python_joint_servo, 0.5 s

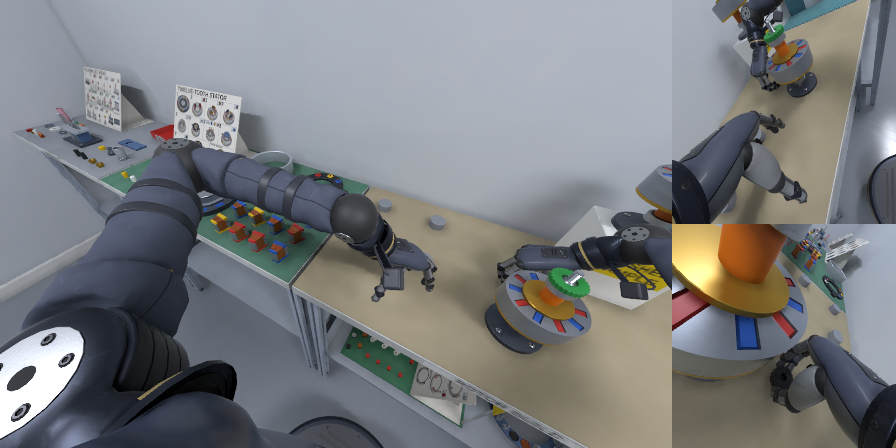R joints 84 40 -97 64 127 -65 -76, 609 -214 20, 0 0 -100, 4 100 0, 28, tips 15 25 124, 24 68 125, 6 69 124, -10 40 61, -21 40 55. L joints 93 44 -96 131 66 -56 50, 406 34 103, -7 -6 -100, -68 73 0, 96, tips 15 10 124, 24 -104 125, 6 -104 125, -10 -40 66, -21 -39 60. Torso joints 705. Base. Camera 124 38 521, 64 34 -69, 47 -88 0
right.servo_j([1.472, 0.702, -1.692, 1.115, 2.218, -1.142, -1.320])
right.gripper.move(0.028)
right.move_thumb(0.015, 0.025, 0.124)
right.move_index(0.024, 0.068, 0.125)
right.move_middle(0.006, 0.069, 0.124)
right.move_ring(-0.010, 0.040, 0.061)
right.move_little(-0.021, 0.040, 0.055)
left.servo_j([1.630, 0.771, -1.670, 2.285, 1.155, -0.969, 0.865])
left.gripper.move(0.096)
left.move_thumb(0.015, 0.010, 0.124)
left.move_index(0.024, -0.104, 0.125)
left.move_middle(0.006, -0.104, 0.125)
left.move_ring(-0.010, -0.040, 0.066)
left.move_little(-0.021, -0.039, 0.060)
torso.move(0.705)
base.move(0.000, 0.000, 0.000)

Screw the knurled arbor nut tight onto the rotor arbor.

right.servo_j([1.672, 0.770, -1.713, 1.226, 2.250, -1.241, -1.185])
right.gripper.move(0.014)
right.move_thumb(0.017, 0.046, 0.118)
right.move_index(0.023, 0.057, 0.122)
right.move_middle(0.006, 0.058, 0.121)
right.move_ring(-0.010, 0.041, 0.058)
right.move_little(-0.021, 0.040, 0.053)
left.servo_j([1.629, 0.771, -1.671, 2.286, 1.152, -0.969, 0.867])
left.move_thumb(0.015, 0.011, 0.123)
